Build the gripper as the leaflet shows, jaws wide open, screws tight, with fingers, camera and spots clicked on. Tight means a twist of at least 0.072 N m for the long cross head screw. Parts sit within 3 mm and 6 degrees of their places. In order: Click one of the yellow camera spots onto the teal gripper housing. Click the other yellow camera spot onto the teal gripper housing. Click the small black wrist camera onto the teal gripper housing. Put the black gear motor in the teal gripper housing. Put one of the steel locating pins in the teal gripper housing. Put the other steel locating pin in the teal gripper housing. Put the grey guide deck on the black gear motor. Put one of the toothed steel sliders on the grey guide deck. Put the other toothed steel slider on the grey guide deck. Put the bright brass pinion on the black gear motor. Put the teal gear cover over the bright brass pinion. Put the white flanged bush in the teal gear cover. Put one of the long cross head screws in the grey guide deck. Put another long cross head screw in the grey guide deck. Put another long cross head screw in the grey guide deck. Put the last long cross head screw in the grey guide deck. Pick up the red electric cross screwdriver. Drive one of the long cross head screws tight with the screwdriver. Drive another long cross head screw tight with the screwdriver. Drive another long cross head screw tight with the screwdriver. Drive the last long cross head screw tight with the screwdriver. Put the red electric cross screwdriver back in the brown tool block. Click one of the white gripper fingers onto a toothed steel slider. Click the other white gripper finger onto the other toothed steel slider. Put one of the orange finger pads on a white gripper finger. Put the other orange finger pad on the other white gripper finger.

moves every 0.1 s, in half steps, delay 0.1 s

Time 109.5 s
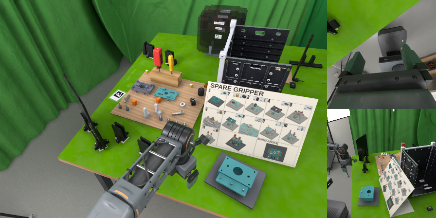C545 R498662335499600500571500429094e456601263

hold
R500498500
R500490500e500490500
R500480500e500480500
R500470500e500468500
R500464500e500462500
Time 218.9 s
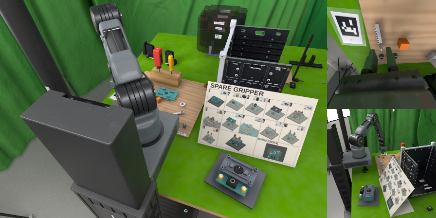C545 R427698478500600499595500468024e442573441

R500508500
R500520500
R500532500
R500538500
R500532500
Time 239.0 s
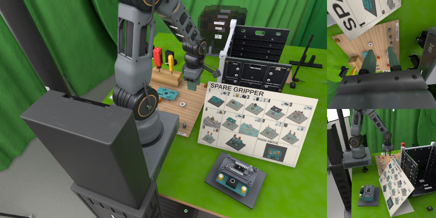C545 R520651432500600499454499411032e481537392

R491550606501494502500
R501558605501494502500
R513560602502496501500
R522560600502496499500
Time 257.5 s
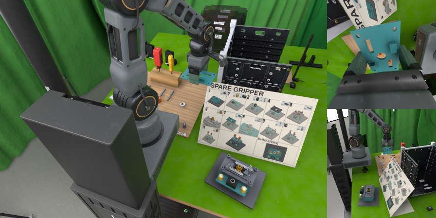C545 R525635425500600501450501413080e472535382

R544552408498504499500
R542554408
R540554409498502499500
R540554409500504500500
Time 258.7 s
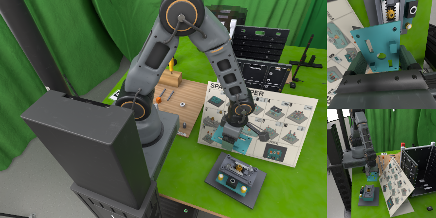C545 R551668368499600501444500417080e507546373

R529570438
R520566459
R509546481
R502524493
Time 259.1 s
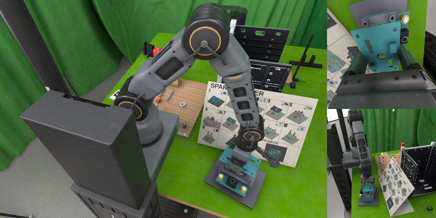C545 R557682355500600501442501418080e519556364

hold
hold
hold
R500502500
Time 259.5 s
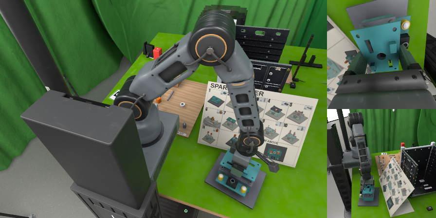C545 R557685354500600500442501418080e521559363

R500506500
R500512500
R500516500
R500520500
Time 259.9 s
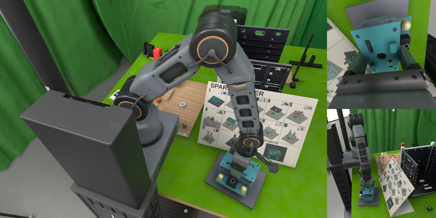C545 R557687354500600500442501418080e522560363

R500520500
R500518500
R500514500
hold
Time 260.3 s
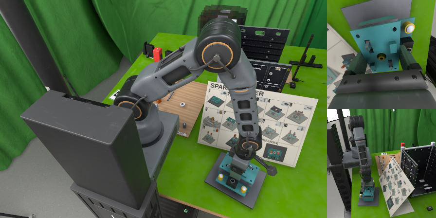C545 R557691354500600501442500418080e525563362

hold
R501502502500500500510
R501502502500500500504
hold
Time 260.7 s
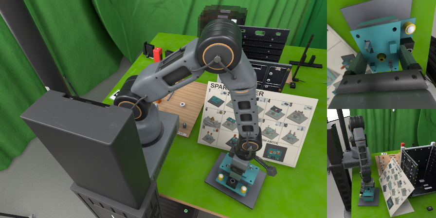C545 R557692354500600500442500418080e526563362

hold
R499498498
R499482498
R499460502
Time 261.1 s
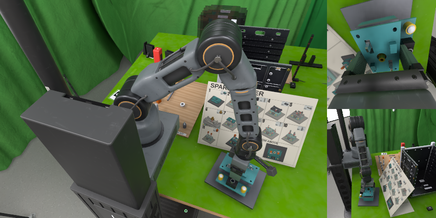C545 R557692354500600500442500418084e526563362

R491436519
R482422540500500500461
R475422560
R469430577
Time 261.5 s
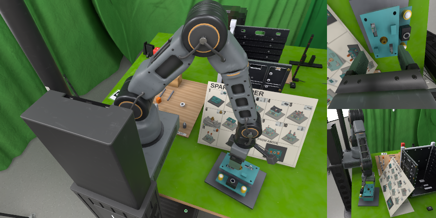C545 R555680358500600500442500418075e517554366

R464438584
R463442586
R461444589501500502500
R461444589
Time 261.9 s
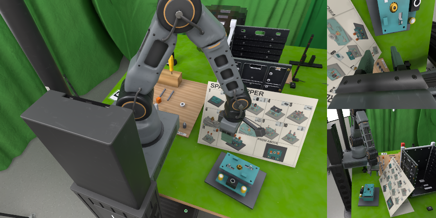C545 R547664377501600500442500418045e503544376

R461444589
R461442589
R461444589
R461444589
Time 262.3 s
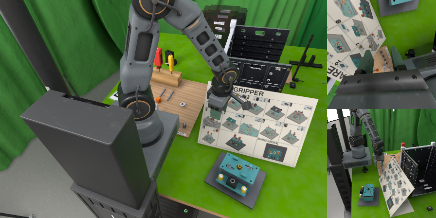C545 R539652396500600499442500418045e488538382

R463444588
R464444590
R462448593
R459458596
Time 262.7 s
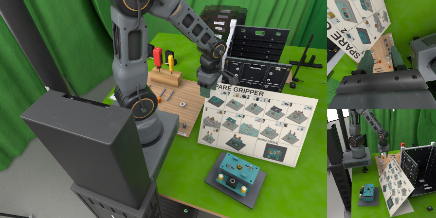C545 R531641414500600499442500418045e476536382

R458476598
R458498600
R461530595
R465556588
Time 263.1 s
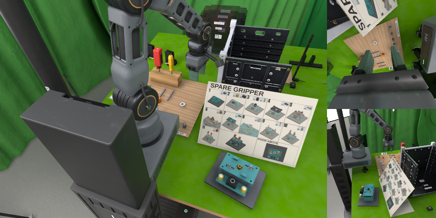C545 R522637434500600499442499418045e475536385

R470576574
R473588563
R478598551
R483604544
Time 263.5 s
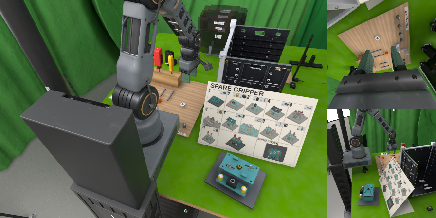C545 R516653448500600499442499418045e483540400

R484606540
R485606537
R486606535
R486606533
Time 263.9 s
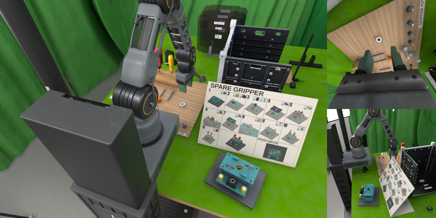C545 R513675456500600499442499418045e491550418

R486606533
R487602528
R492586519
R495564512
